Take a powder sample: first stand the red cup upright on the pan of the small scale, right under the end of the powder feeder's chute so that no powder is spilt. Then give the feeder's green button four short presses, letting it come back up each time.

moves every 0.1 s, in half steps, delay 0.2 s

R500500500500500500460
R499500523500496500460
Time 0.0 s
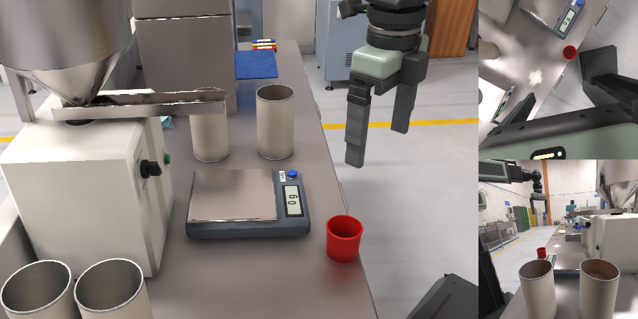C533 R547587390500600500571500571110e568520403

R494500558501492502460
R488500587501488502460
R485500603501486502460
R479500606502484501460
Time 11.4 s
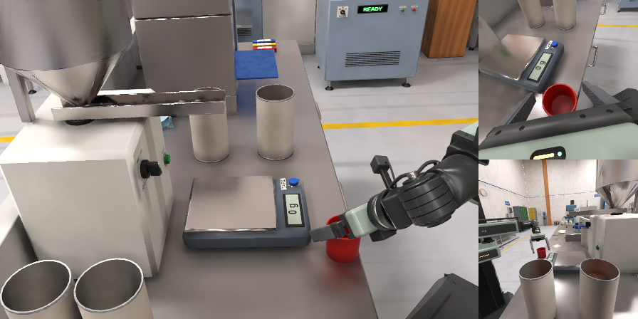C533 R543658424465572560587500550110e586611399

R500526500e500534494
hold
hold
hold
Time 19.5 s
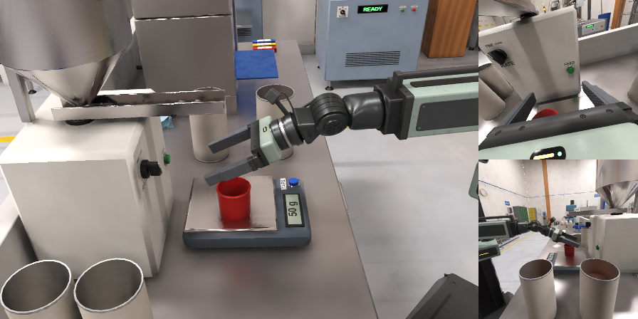C533 R478630448408540500500500600110e564604452

R487506539501490498460
R479506533499492498460
R471508528501494496460
R463512517500496494460
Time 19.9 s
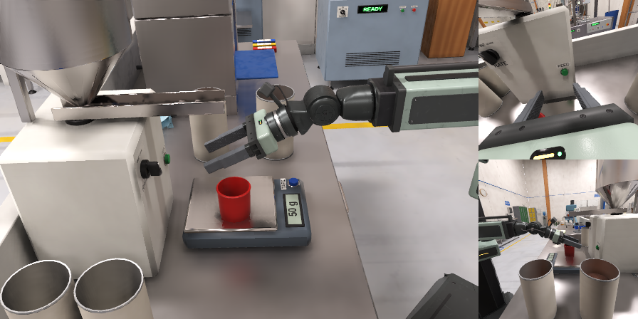C533 R475631456409541494493500600070e560604462

R459512510500498494460
R457512504500500494460
R459512502500500494470
R461512501500500494500
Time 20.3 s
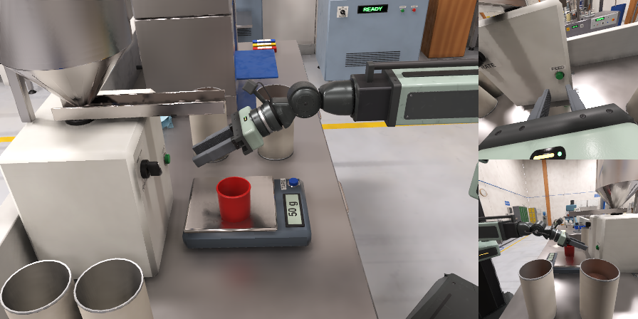C533 R467634460411545492491500600030e550604466

R463512503501500496500
R469506501501500498500
R477502501
R484500501
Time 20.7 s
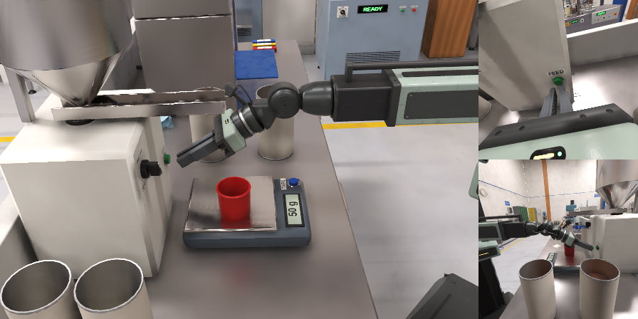C533 R458636460413548492490500600000e541604466

R487500500
R492500500
R498500501
R510500499
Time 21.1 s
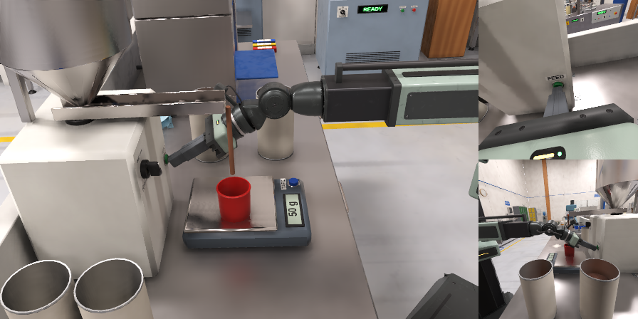C533 R455636460413549492490500600000e539604466

R523500499
R518500499
R504500501
R492500500
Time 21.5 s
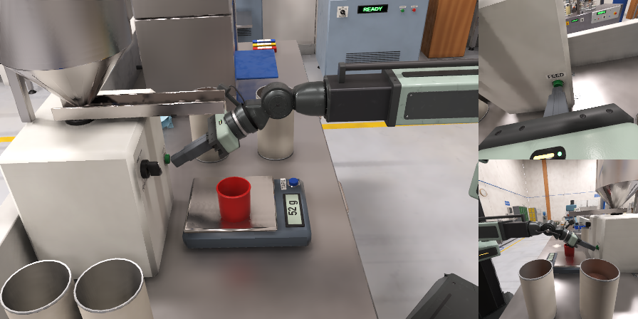C533 R458636460413549492491500600000e542604466

R484500501
R483500499
R485500500
hold
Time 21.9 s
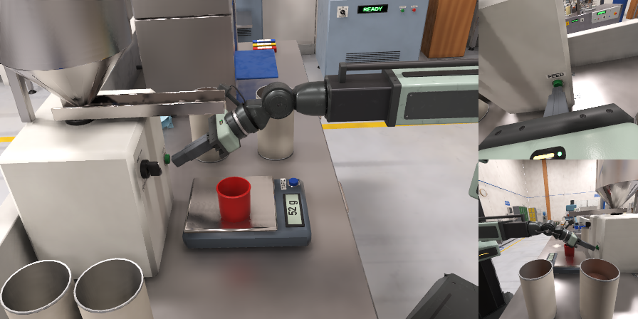C533 R457636460413549492491500600000e540604466

R498500501
R510500499
R523500499
R518500499
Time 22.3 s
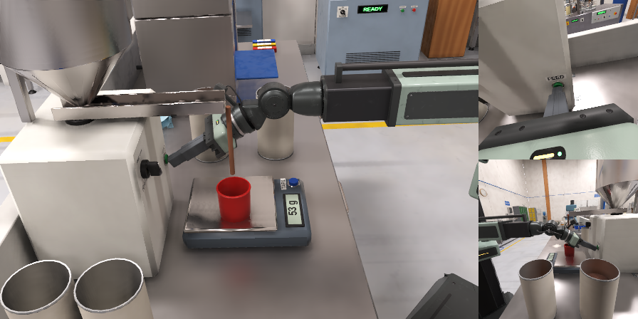C533 R456636460413549492491500600000e540604466

R504500501
R492502500
R484500501
R484500501
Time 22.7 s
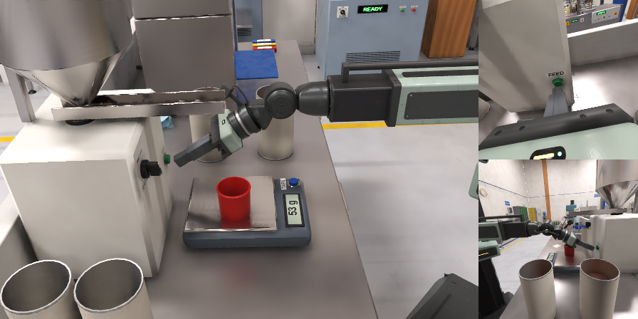C533 R458636460413549492491500600000e541604466

R485500500
hold
R498500501
R510500499
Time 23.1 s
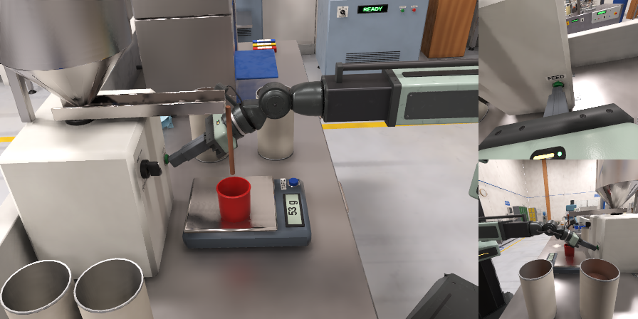C533 R455636460413549492490500600000e539604466

R523500499
R518500499
R504500501
R492502500
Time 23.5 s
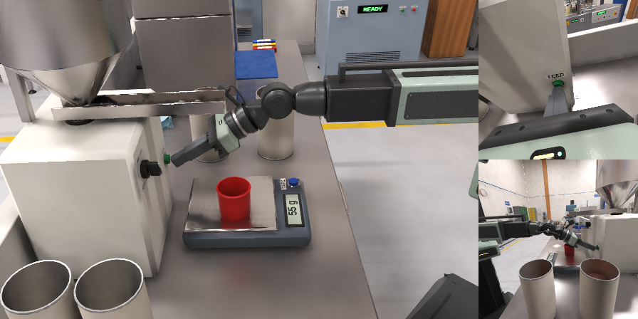C533 R458636460413549492491500600000e541604466

R484500501
R484500501
R485500500
hold
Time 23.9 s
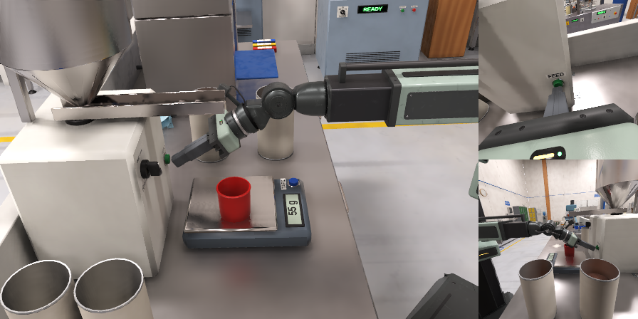C533 R456636460413549492491500600000e539604466

R498500501
R510500499
R523500499
R518500499
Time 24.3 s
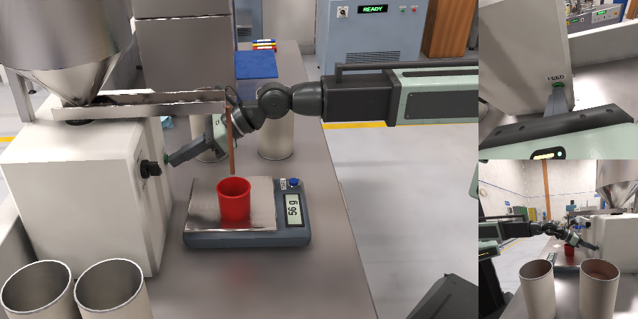C533 R455636460413549492491500600000e539604466

R506500500
hold
hold
R532488503500500506540
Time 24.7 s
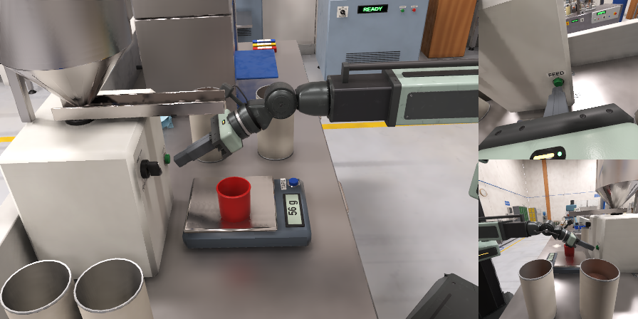C533 R458636460413549492491500600000e542604466

R561472509498500513540
R568450517496500522540
R555438525498500528540
R537438527498500528540
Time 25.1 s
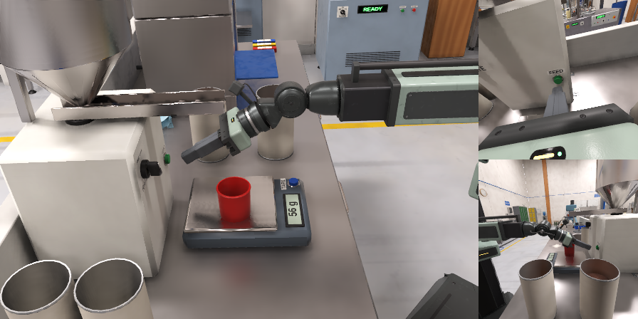C533 R467632461410542491491500600000e555604468

R522446525499500523540
R509468516498500515540
R502486506500500506540
R498496501501500502530
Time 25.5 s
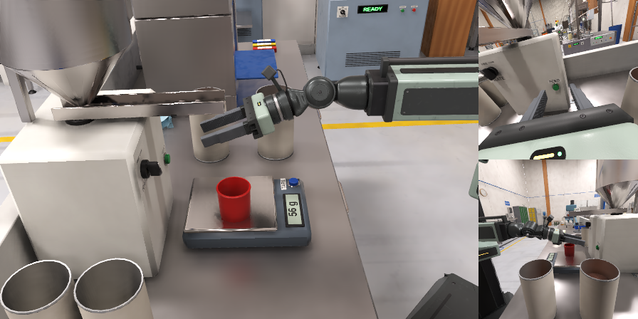C533 R474621466404526491491500600078e564604472

hold
hold
hold
hold
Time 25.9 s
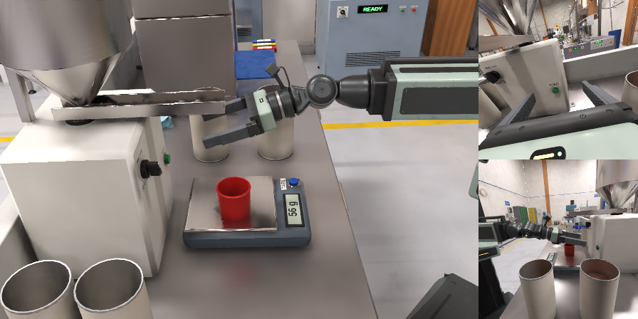C533 R474620467403524491491500600110e564604472

hold
hold
hold
hold
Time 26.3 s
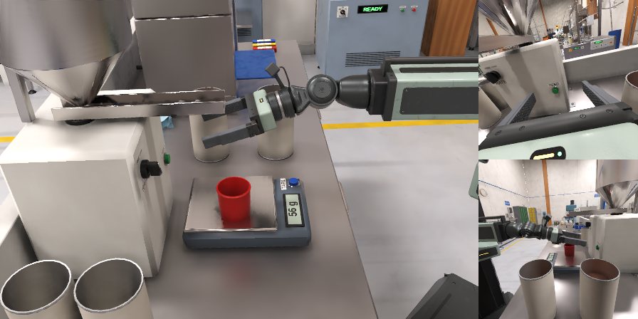C533 R474620467403524491491500600110e564604472

hold
hold
hold
hold
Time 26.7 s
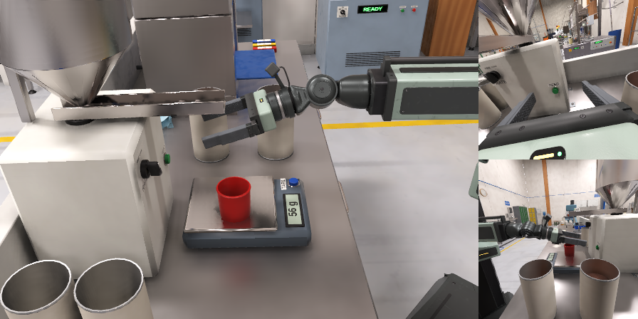C533 R474620467403524491490500600110e564604472

done
